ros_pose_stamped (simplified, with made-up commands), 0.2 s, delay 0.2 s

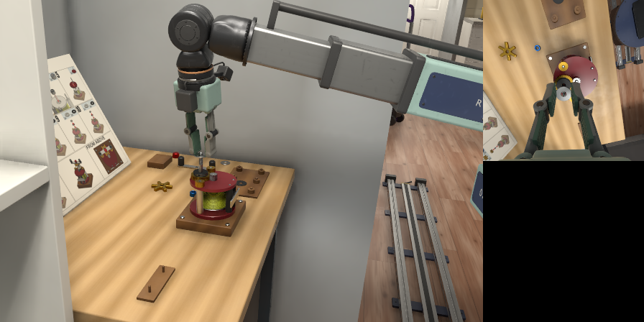R 708 -21 149, -7 -13 -99, -92 39 1, 23. Base. Camera 557 847 466, 8 -93 -36, -99 -10 4
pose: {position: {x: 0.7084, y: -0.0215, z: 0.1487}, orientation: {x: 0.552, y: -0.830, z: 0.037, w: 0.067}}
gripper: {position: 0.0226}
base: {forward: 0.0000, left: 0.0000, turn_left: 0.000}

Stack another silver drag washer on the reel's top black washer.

pose: {position: {x: 0.7085, y: -0.0215, z: 0.1422}, orientation: {x: 0.552, y: -0.830, z: 0.037, w: 0.067}}
gripper: {position: 0.0208}
base: {forward: 0.0000, left: 0.0001, turn_left: 0.000}
